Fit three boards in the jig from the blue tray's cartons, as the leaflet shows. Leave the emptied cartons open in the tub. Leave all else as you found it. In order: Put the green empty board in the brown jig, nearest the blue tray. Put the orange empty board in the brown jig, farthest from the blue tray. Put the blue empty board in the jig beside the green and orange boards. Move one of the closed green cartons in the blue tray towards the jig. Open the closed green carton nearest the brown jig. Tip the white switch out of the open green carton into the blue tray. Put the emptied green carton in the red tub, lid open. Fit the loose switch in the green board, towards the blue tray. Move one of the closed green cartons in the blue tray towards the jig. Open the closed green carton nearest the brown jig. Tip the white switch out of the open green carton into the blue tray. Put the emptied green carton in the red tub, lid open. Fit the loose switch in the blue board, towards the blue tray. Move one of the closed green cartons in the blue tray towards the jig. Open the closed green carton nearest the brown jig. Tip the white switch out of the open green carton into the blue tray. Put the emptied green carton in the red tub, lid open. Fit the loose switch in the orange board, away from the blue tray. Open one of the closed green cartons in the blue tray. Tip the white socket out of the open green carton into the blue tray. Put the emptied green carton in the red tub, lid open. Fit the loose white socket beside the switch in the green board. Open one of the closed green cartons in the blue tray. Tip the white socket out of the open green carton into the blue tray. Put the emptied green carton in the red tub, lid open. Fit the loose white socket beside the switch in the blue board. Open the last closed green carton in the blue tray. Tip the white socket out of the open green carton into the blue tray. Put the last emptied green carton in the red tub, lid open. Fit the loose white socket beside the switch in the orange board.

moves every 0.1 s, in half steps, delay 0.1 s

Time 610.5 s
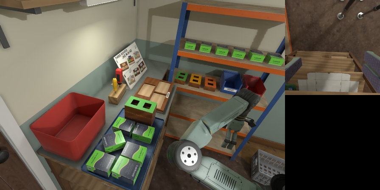C537 R613662376500600500469500405120e543626325

hold
B501499501
B502496502
B504491504
B506487505
B508482508
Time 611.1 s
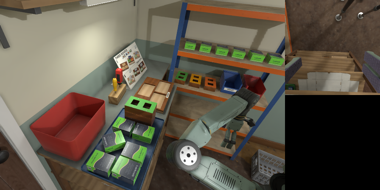C537 R612662378500600500470500405120e542626327

B510478510
B511474512
B513471513
B515468514
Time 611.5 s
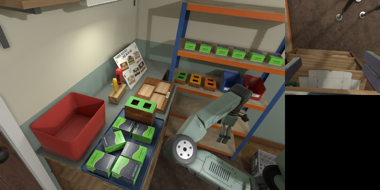C537 R608662386500600500473500404120e539626334

B517465515
B518461517
B519459518
B520457519
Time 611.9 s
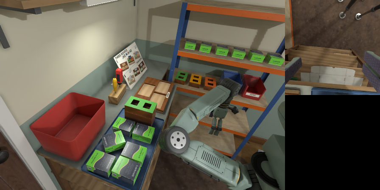C537 R601662399500600500477500403120e534626345

B521456520
B522455521
B522454521
B521454521
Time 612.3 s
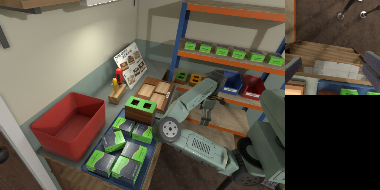C537 R591662415500600500483500401120e528626356

B522454521
B522454521
B521456520
B520456520
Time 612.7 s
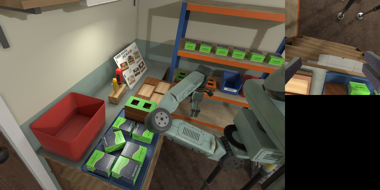C537 R581662430500600500489500401120e521626368

B519458518
B518461517
B517464516
B516467515
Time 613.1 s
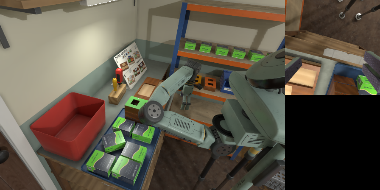C537 R570662443500600500494500400120e514626378

B514470514
B513473512
B511477510
B509481508
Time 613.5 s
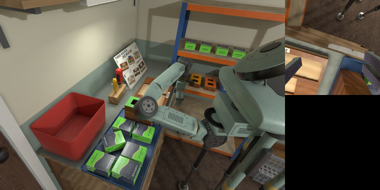C537 R562662452500600500498500400120e509626384

B506485507
B504489505
B503493503
hold
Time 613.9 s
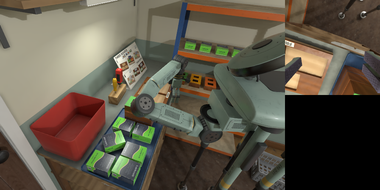C537 R559662457500600500500500400120e507626387

hold
hold
hold
hold
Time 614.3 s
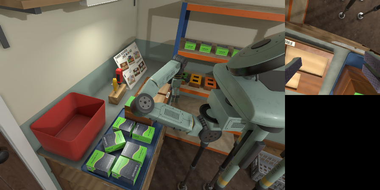C537 R559662457500600500500500400120e507626387

R467488487500476500460
R431474473500452500460
R405474462500436500460
R392482460500428500460
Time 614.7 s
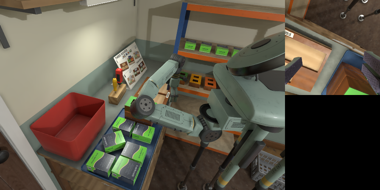C537 R550659453500600500521500402113e508625376

R387488459500424500460
R391488459500424500460
R390488457498424501460
R391488459499426503500
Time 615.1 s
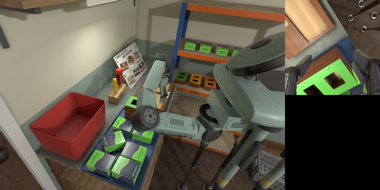C537 R527656445501600500568500427078e512623359

R398494462499432503500
R417500467499442503500
R450504480498464501500
R483502494
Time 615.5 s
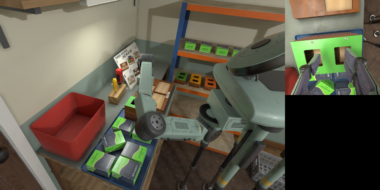C537 R508655437500600500593500465052e516622351

hold
hold
hold
R501520502501500502500
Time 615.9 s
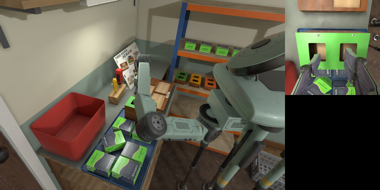C537 R507655437500600500594500467052e516622351

R503540501
R501548502
R500542500
R500526500
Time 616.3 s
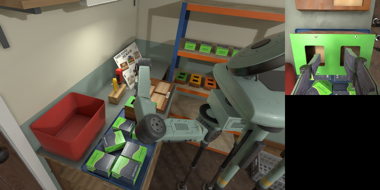C537 R507663437500600500594500467052e515625350

hold
hold
hold
R500500500500500500460
R500500500500500500460
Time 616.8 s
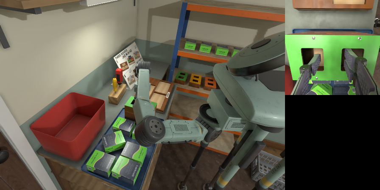C537 R508665437500600500594500467052e514626349

R500500500500500500460
R500500500500500500460
R500500500500500500461
hold
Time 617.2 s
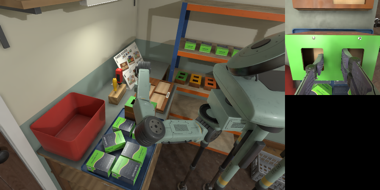C537 R508665437500600500594500467035e514626349

hold
hold
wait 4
R505488509500508500500
R516466523500522500500
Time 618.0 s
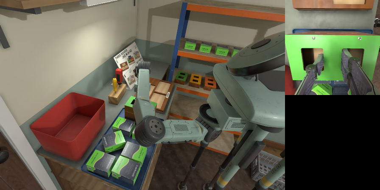C537 R508664437500600500594500465035e514626350

R530458545501542502500
R542468566499560503500
R551484581498574504500
R558494589498580504500
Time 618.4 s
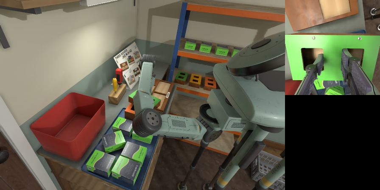C537 R515658449498600500573501432035e510624364

R561500590499582503500
R557506587499580503500
R557518587497582502500
R556534586497580502500e502498591
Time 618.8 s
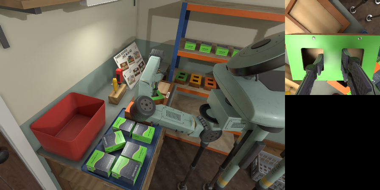C537 R527659468496600499523500403035e507625385

R553550580498574501500e505502580
R547564570499566503500e502520572
R538572559498554501500
R526572541498538501500
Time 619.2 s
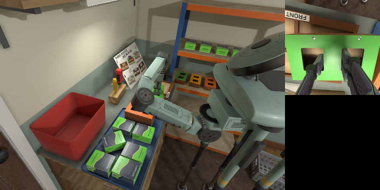C537 R537672483494600499475497403035e507629402

R515552522500522500500
R507528508
hold
hold
